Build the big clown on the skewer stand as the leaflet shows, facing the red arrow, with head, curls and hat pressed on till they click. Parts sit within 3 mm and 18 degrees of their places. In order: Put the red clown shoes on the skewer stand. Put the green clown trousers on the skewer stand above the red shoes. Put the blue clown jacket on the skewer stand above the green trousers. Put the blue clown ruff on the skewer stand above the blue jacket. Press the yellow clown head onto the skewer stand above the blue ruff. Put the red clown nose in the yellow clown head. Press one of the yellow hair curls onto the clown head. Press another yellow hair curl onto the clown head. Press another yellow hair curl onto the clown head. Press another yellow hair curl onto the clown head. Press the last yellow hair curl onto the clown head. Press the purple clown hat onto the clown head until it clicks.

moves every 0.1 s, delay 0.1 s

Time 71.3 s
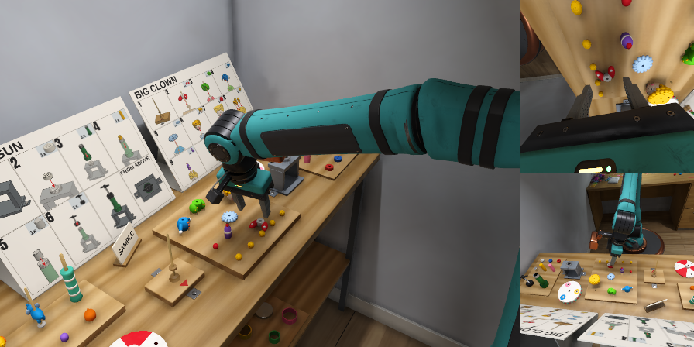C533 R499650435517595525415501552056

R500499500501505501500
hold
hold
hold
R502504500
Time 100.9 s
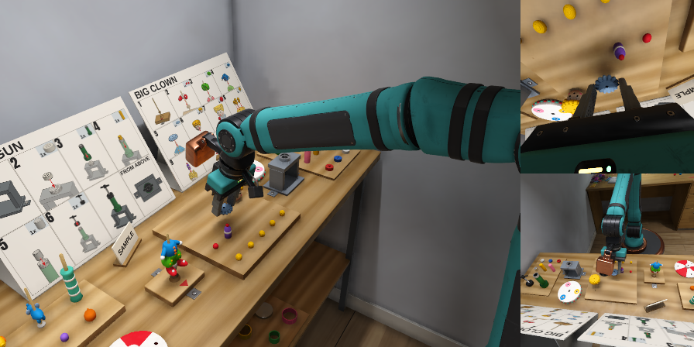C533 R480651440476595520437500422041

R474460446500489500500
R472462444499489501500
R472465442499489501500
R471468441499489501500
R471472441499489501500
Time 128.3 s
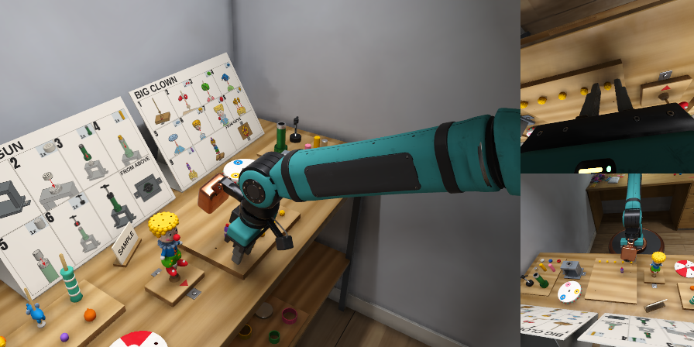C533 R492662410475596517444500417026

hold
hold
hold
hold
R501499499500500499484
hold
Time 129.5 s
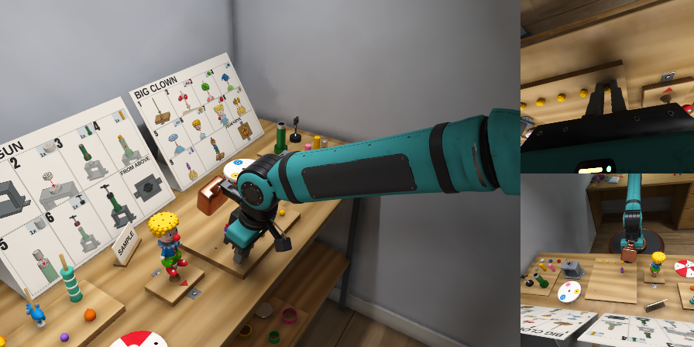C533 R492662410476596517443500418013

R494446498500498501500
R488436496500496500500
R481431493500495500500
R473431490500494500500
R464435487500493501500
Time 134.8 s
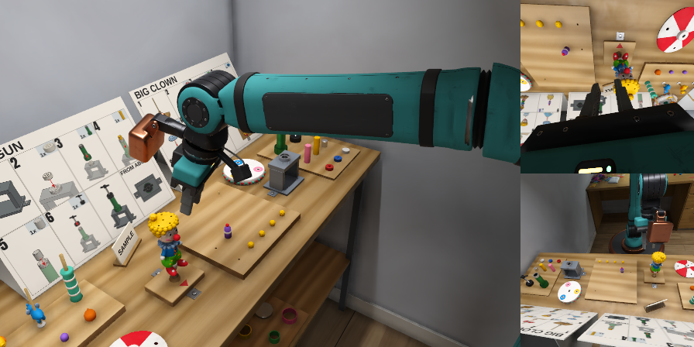C533 R472623403474596512470504405026

R551539527499486501500
R549542526499486501500
R547545525499486500500
R542548523499487500500
R535549521499489500500
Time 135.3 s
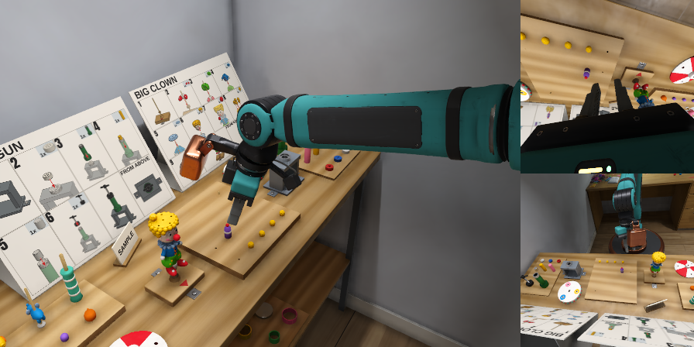C533 R491639414471595505489501401026

R525545516499492500500
R514536511
R507525506
R503513502500499499500
hold
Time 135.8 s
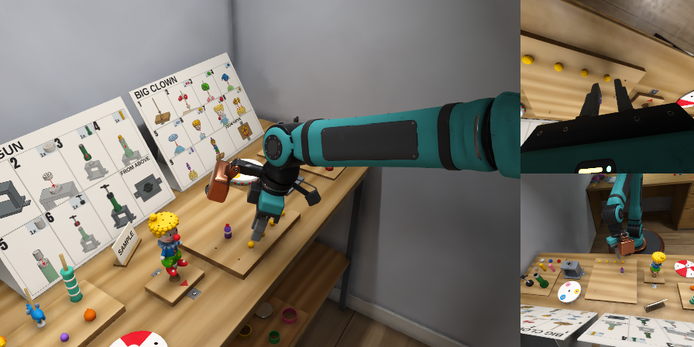C533 R500655420470595500499500400026

hold
hold
R500504499
R499508499
R498513499
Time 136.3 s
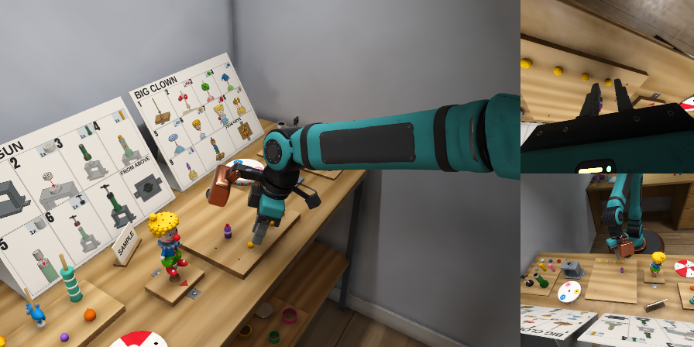C533 R500657420471596500500500400026

R497514499
R497513499
R497510499
R498506499
hold
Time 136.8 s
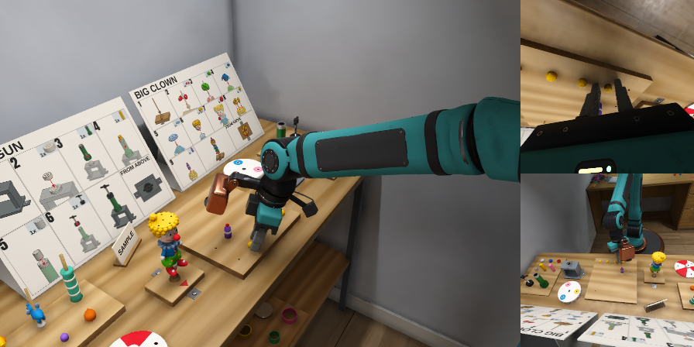C533 R499662420471596500500500400026

hold
hold
R501499500500500501484
hold
hold
hold
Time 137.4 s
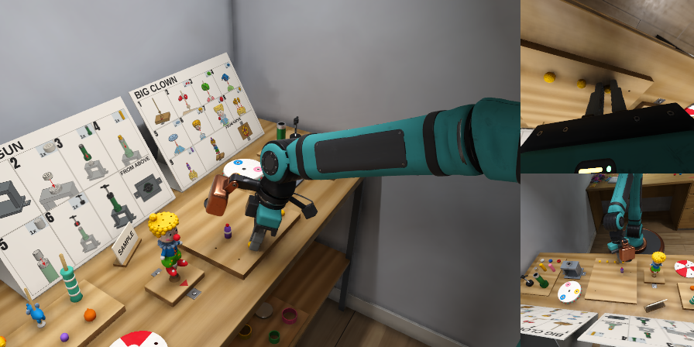C533 R499663420471596500500500400013

hold
R500493499500500500497
R500485499500500500497
R498470498500499500506
R495456497
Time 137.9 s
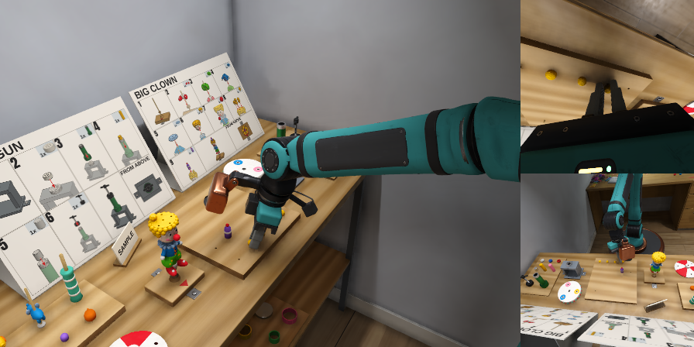C533 R499660420470596500500500400013

R487444494500497500500
R479438490500495500500
R469438485500493500500
R461441482500492500500
R454446479500492500500
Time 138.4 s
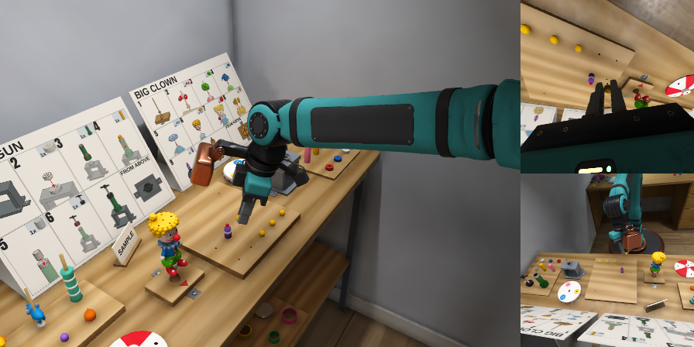C533 R492640417471596499505500400013

R450451477500492501500
R445457475500492501500
R443463474499492501500
R442471474499493501500
R445481475499494501500
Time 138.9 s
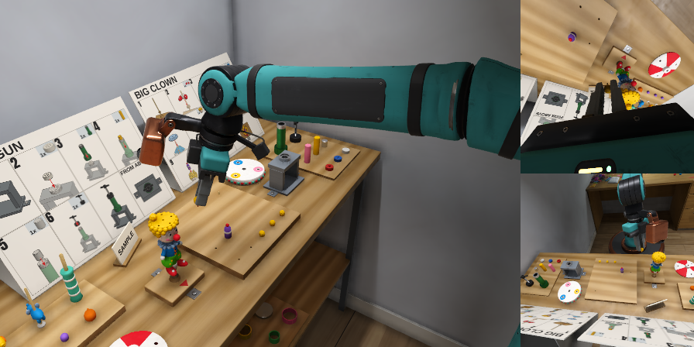C533 R471622408471596496516501401013

R458493480
R472503486
R486505493
R494504497500499500500
hold
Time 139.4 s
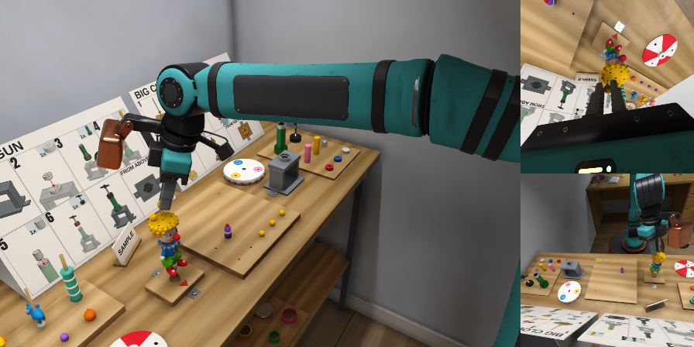C533 R457621402471595494520500402013

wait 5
R502498500
hold
hold
R502500499
R502501499
R502503499
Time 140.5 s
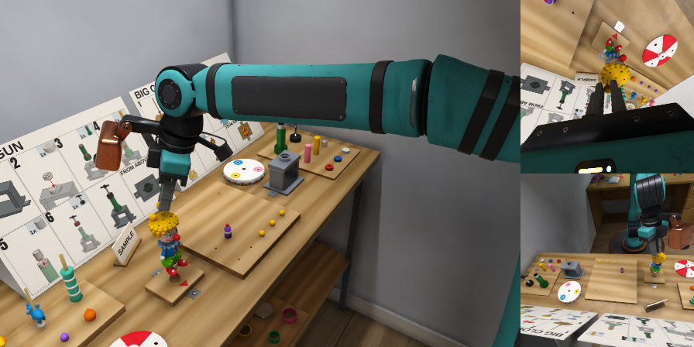C533 R457621402471596494521500402013

R502505500
R501507500
R501509500
R501508500
R501507500
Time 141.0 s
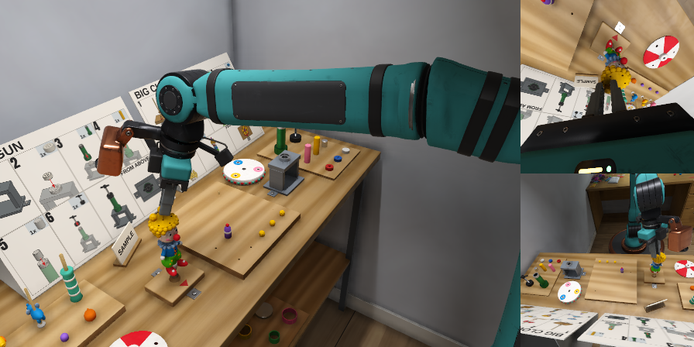C533 R457624402471596494521500402013

hold
hold
hold
hold
R502499500500500500509
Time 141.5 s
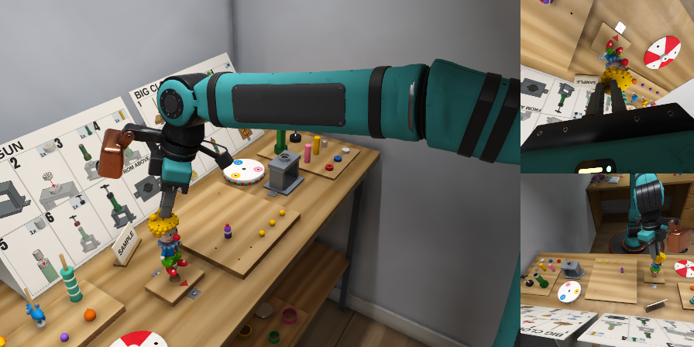C533 R457625402471595494521500402013

R502498500
R502497500500500500509
R502496499500500500509
R502495499500500500509
R502495500500500500509
R502495500500500500509
R501496500500500500509
hold
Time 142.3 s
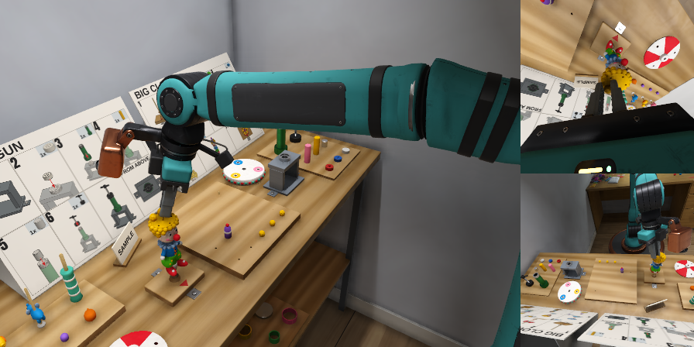C533 R457624402471596494521500402014

R501498500500500501509
hold
hold
R501498499500500500514
R501498499500500500505
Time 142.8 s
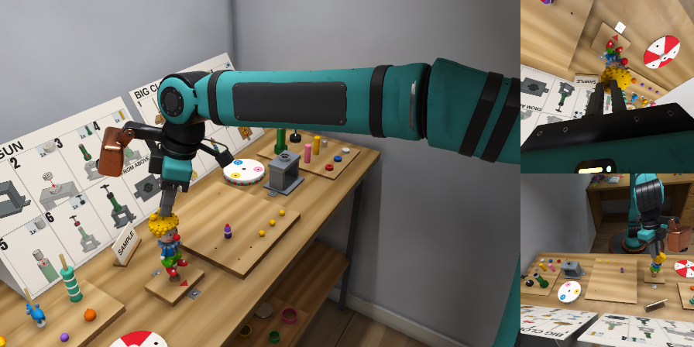C533 R457624402471595494521500402014

hold
R501499500
R502498500
R503492500
R507486501500501500500
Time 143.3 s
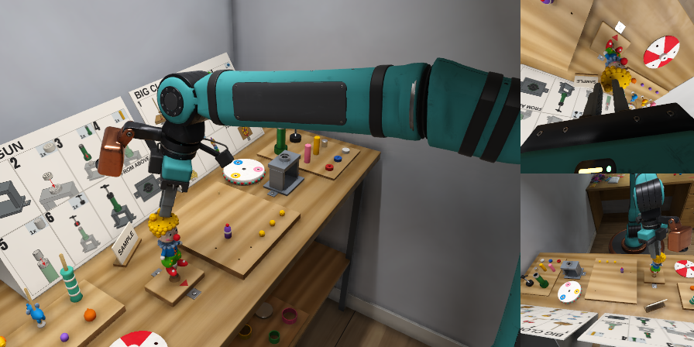C533 R457624402471595494521500402019

R514481504
R523482508500503500500
R535493515500509500500
R545506520500516500508
R551518524500521500500
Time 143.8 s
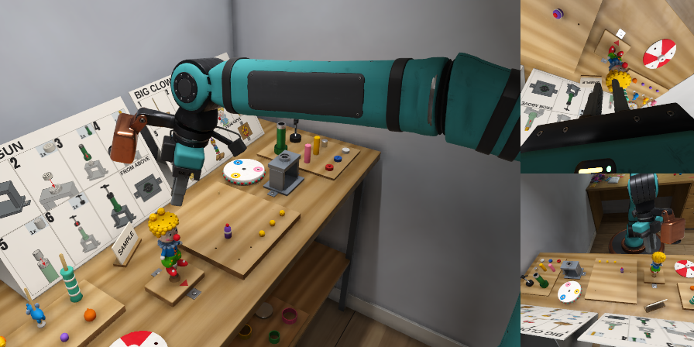C533 R466620406470595496513500401027

R552526525500524500500
R550531525501525500500
R549534525501526499500
R547536524501526499500
R546538524501527499500
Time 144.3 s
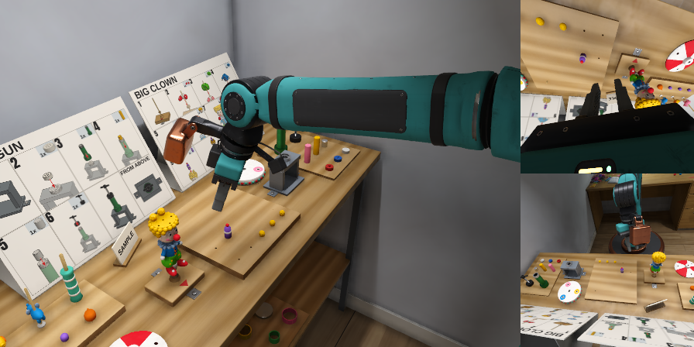C533 R484630415470595505483500401027

R545539523501527500500
R544541523501526500500
R541544523500524500500
R537546522500521499500
R527541518500516499500
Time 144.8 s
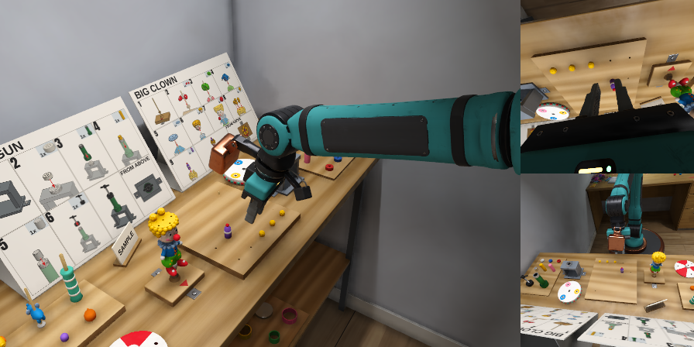C533 R501646424474595514451500413027

R517532513
R509519507
R504509503
hold
R501501500
